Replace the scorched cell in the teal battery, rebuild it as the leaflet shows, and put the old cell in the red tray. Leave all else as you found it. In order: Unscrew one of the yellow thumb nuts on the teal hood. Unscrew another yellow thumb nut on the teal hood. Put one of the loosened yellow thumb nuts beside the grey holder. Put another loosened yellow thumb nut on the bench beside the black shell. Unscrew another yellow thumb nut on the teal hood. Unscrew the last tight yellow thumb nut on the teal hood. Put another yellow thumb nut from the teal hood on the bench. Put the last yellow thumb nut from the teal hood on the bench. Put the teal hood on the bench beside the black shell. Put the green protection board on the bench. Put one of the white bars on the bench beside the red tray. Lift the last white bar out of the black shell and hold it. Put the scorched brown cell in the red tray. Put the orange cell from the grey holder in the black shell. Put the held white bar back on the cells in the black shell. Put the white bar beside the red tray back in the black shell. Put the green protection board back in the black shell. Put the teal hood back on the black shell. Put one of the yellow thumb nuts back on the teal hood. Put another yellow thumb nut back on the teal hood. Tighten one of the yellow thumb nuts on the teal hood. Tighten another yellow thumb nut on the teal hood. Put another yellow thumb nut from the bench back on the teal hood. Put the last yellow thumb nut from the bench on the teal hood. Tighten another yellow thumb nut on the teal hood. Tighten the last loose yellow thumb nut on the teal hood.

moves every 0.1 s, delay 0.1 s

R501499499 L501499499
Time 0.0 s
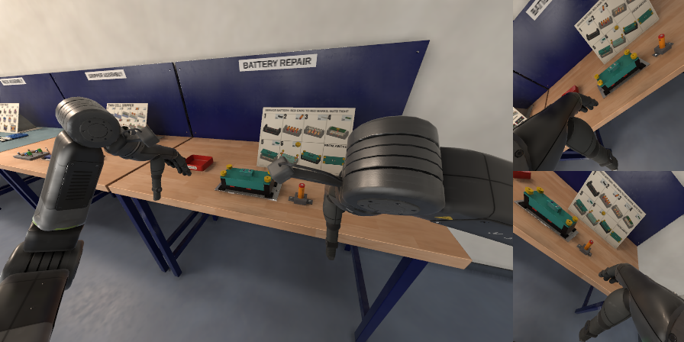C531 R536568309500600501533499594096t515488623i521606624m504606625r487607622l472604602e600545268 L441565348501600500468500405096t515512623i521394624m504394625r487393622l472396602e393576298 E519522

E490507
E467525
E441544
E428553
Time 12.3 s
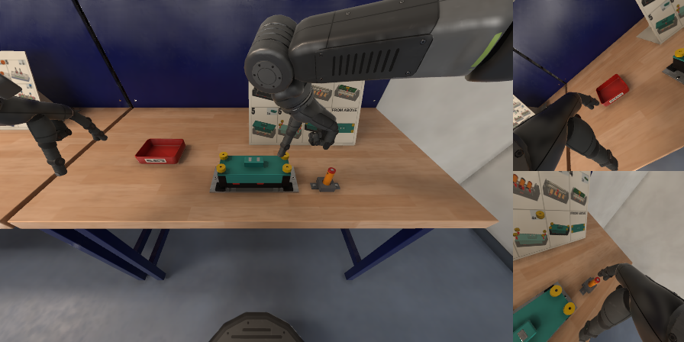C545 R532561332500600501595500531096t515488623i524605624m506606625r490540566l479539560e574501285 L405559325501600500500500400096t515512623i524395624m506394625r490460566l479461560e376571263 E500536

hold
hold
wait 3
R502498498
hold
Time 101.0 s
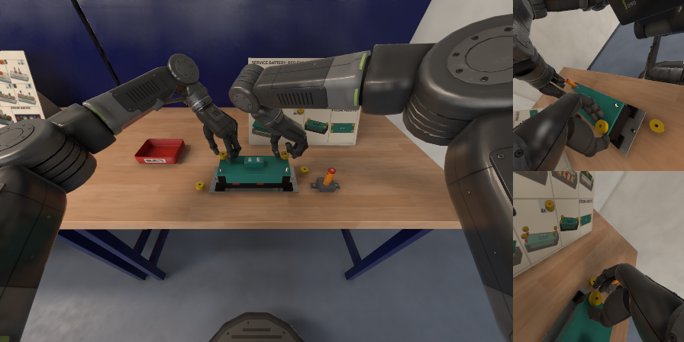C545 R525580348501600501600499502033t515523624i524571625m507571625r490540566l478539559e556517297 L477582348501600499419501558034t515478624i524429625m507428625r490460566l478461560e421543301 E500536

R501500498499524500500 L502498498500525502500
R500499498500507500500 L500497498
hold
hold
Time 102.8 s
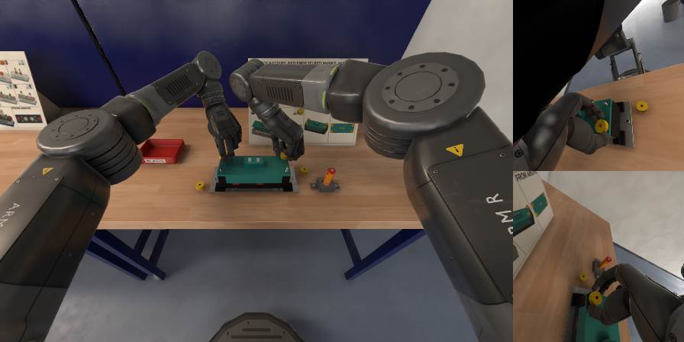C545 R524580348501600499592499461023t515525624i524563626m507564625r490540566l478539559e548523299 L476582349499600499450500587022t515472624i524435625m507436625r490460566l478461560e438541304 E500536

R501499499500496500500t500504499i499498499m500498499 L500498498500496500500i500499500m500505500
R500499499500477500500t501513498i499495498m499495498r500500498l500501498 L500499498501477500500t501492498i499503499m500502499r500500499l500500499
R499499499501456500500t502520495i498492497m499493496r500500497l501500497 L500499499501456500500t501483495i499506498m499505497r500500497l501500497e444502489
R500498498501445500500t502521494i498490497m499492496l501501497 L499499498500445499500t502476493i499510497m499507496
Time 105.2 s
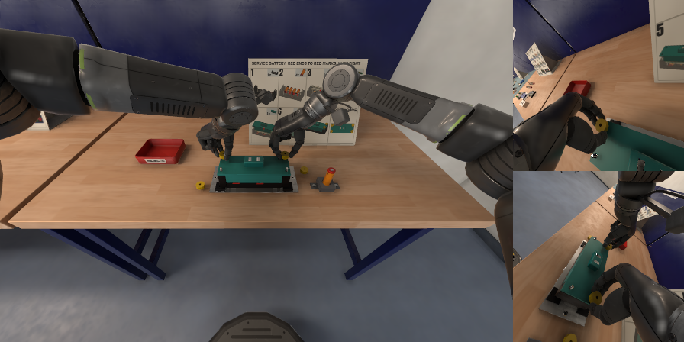C545 R522580350500600501400500501017t515529624i524560626m506561625r490543556l478542550e596540294 L476582350501600501579500438016t514469624i523436626m505440625r490458556l478458551e431511294 E500536

R502500499498445500500 L503499500500444500500t506481494i498513496r500499499
R502500499498448499500 L502499499500447501500
R502501499499455499500e437495510 L501499499500455500500
R502500498499471499500 L501499499500471500500
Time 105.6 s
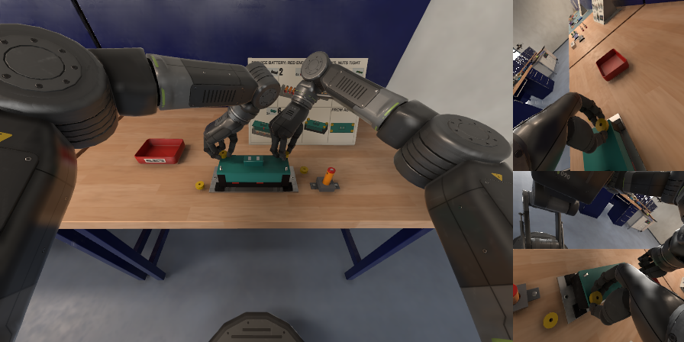C545 R522579349499600500430499429017t514529624i524560626m506562625r490543556l478542550e572542302 L476582350499600502599501514016t515469624i523436626m505440624r490457556l478458551e448519298 E500536

Lt504481494i499514495m501506498
hold
R502500499
hold
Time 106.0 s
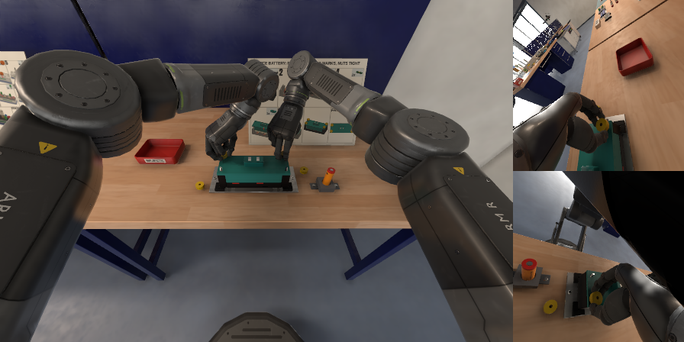C545 R522580349499600500450499413017t513529624i524560625m506561625r490543556l478542550e562541304 L476582349499600501592501538016t516469624i524436626m506440625r490457556l478458551e451523300 E500536

hold
Rt502515496i498491497m500491497 Lt502486496i498510497m500504498
Rt500505499i499497499m500497499 Lt501495499i499503499m500501499
R501499499t500499500i500501500m500501500 L499499501t500501500i500499500m500499500
R501499499500504500500t500499500i500501500m500501500 L499499501500503500500t500501500i500499500m500499500
R501500499500523500500t500498500i500502500m500501500 L499499500500523500500t500502500i500498500m500498500
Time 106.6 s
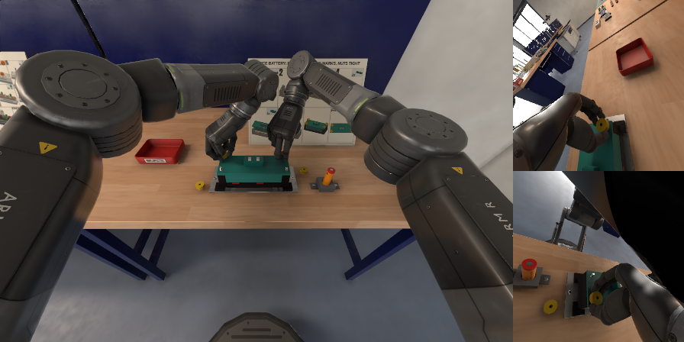C545 R522580349499600500450499413019t513528624i524561626m506563626r490543556l478542550e562541304 L476582349499600501592501538018t516470624i524435626m506439625r490457556l478458551e451523300 E500536

R501500499500545500500t500498500i500502500m500502500e558500491 L499499500500544500500t501502500i500498500m500498500e478478490
R501499498499556500500t500495500i500507500m500506500r500499501l500499501 L500498500500555500500t501505500i500495500m500492500r500501501l500501501
R501499498499558501500t501495500i499510499m500508499r500499502l501497503e563496479 L500498500500557500500t500506500i500495500m500489501r500503503l500500503e464478487
R500500499499558501500t501497500i499509499m500507499r500498506l500499504 L500499500500557500500i500497500m501489500r500502506l500501503
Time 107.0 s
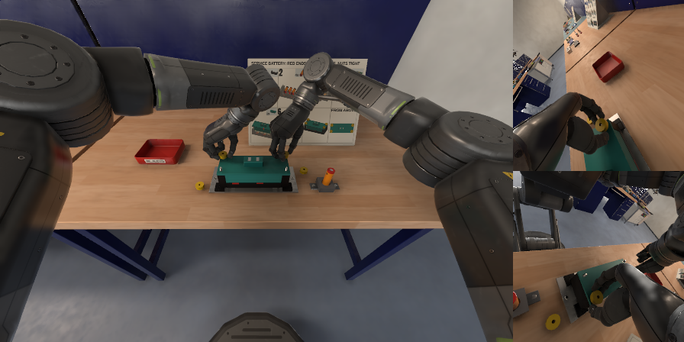C545 R522580350500600501413500450026t513526624i524565626m506567626r490543556l478542551e581540300 L476582350499600501599501487024t516473624i524432626m506436625r490458556l478459551e443516297 E500536

R499499498500557501500i499504500m500503499r500499504l501498504e545485474 L499499498500556500500t499502500m501495500l501502506e454490486
R498498498500553501500t501500500i500499500m500499500r500498507l500499505e531474476 L499498497500552500500t499501500i499500500m501500500r500500503
R498498497500547502500r500499505 L499498497500546500500m500502500r500500502l500500503
R499499498500544502500l500500503e507467484 L499499499500543499500r500500502l500500502e460507489
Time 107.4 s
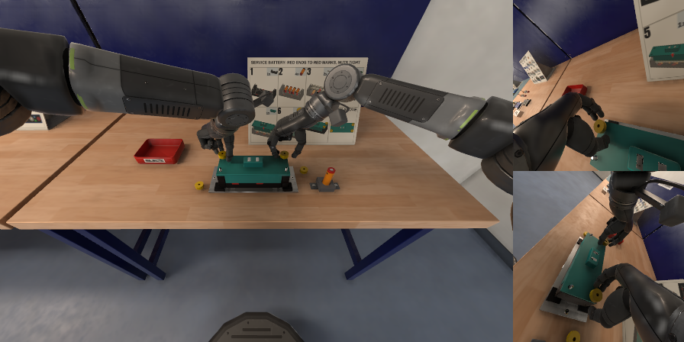C545 R522580350500600501404500528035t514523624i523573625m506573625r490541561l479539556e600533289 L477582350500600501559501419035t516477624i524429626m507427625r490460562l479461557e425510291 E500536

R499499499500542501500r500500502 L499499500500541499500m499501500r500500502
R499498499500541500500l501500502 L498499499500540499500r500500502
R499499499500541500500 L498499499500540500500r500500502l501500501e468515490
R499498499500541500500e480475499 L498499500500540500500r500500502
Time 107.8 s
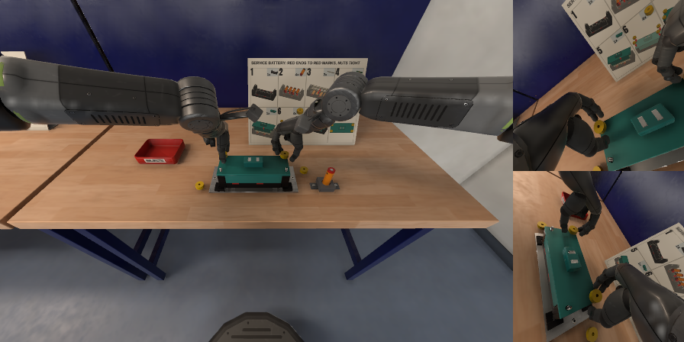C545 R523580350500600501438499578034t515522624i524571625m506571625r490540566l479539559e600519284 L477582349500600501501501400034t515478624i523429626m506428625r490460564l478461559e409514287 E500536

R500498500500541500500e480489506 L499499500500540499500
R500499500500541500500 L500499500500540499500
R500500499500541500500 L500500500500540500500
R499499499500541500500 L500499500500540500500e491541509
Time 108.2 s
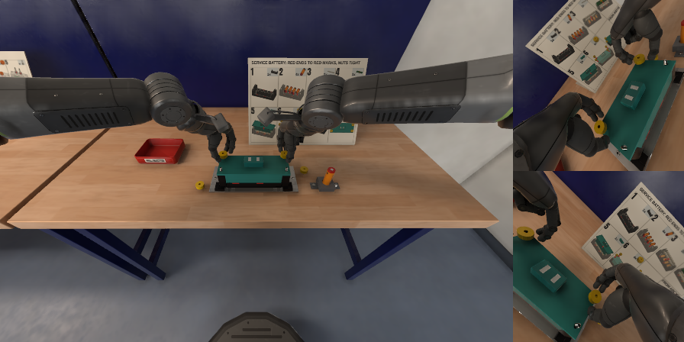C545 R524580350500600501492499600034t515522624i524571625m506571625r490540566l479539560e592511285 L478582349501600500445500416034t515478624i523429626m506428625r490460566l479461559e399522284 E500536

R500500499500542500500 L499500499499542500500
R500500499500543499500e457494511 L499501499499543500500
R500499499499546500500e459504514 L501499499500546500500
R500498499499551500500 L501499499500551500500
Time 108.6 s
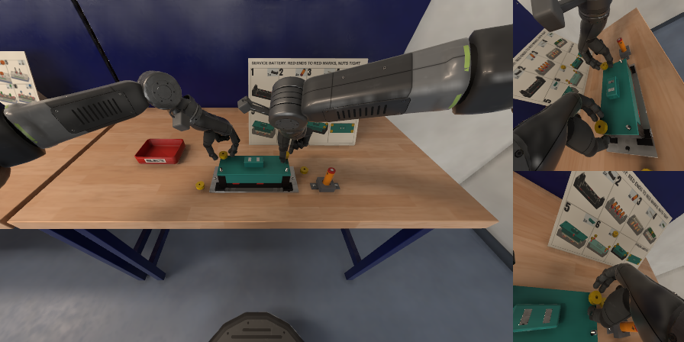C545 R525580350500600501551499586034t515522624i524571625m506571625r490540566l479539560e577507289 L477582349500600499407500462034t515478624i523429626m506428625r490460566l479461559e398537289 E500536

R501500498499555500500 L501499499500555500500
R500500498499557500500 L502499499500557500500
R500499498499557500500 L502499499500557500500e563500523
R500499498499556500500e465532514 L501499498500557501500
